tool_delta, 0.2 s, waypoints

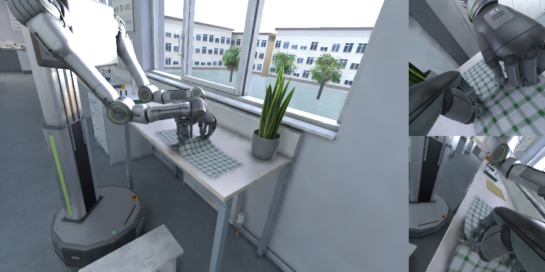R -76 467 950, 3 100 3, -50 -1 87, 0, tips 19 46 148, 29 63 149, 5 63 150, -15 58 145, -32 59 130. L 34 465 1037, -2 100 -3, -58 2 82, 0, tips 19 -45 149, 26 -62 150, 3 -60 150, -15 -57 145, -32 -60 129. Camera 1380, 4 41 91, 100 -9 0

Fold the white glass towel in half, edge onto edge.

R499498488500500500500t504539480i494480491m501486493r500500500l499500500 L500498488500500500501t504457478i496526488m502513493l500500500
